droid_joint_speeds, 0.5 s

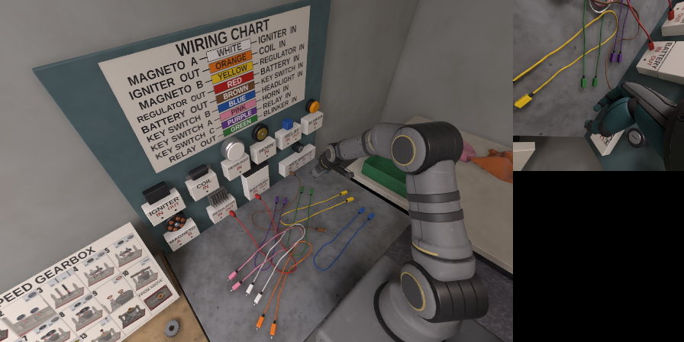R joints 35 35 8 101 -2 14 -101, 514 -258 126, 21 -72 -66, 52 65 -55, 12, tips 14 22 104, 13 57 105, 6 37 60. Torso joints 595. Base. Camera 124 338 800, 60 -41 -69, -63 -77 -8

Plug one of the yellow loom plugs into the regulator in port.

[-0.04, -0.16, -0.28, 0.27, 0.36, -0.39, 0.56, 0.85, 0.000, 0.000, 0.000, 0.000, 0.000, 0.000, 0.000, 0.000, 0.003, 0.000, 0.000, 0.000, 0.000]
